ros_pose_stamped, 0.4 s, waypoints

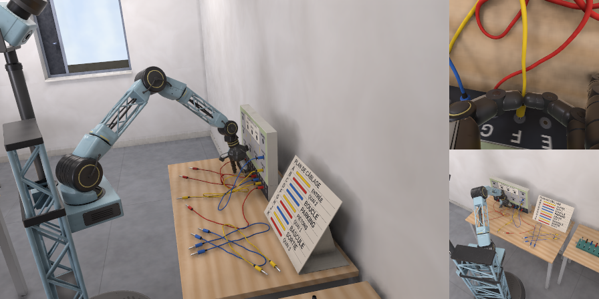R 867 52 35, 22 -17 -96, 26 96 -11, 0, tips 0 -13 157, 30 107 171, 0 8 159, -30 111 167. Base. Camera -83 -1439 888, 45 81 -37, 86 -51 -7
pose: {position: {x: 0.8667, y: 0.0525, z: 0.0349}, orientation: {x: 0.123, y: 0.982, z: -0.071, w: 0.122}}
gripper: {position: 0.0000}
thumb: {thumb_x: 0.0000, thumb_y: -0.0134, thumb_z: 0.1566}
index: {index_x: 0.0303, index_y: 0.1074, index_z: 0.1706}
middle: {middle_x: 0.0000, middle_y: 0.0083, middle_z: 0.1586}
ring: {ring_x: -0.0303, ring_y: 0.1113, ring_z: 0.1672}
base: {forward: 0.0000, left: 0.0000, turn_left: 0.000}

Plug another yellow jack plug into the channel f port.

pose: {position: {x: 0.8899, y: 0.0431, z: 0.0357}, orientation: {x: 0.121, y: 0.982, z: -0.071, w: 0.126}}
thumb: {thumb_x: 0.0000, thumb_y: -0.0095, thumb_z: 0.1546}
index: {index_x: 0.0303, index_y: 0.1124, index_z: 0.1667}
middle: {middle_x: 0.0000, middle_y: 0.0006, middle_z: 0.1546}
ring: {ring_x: -0.0303, ring_y: 0.1085, ring_z: 0.1690}
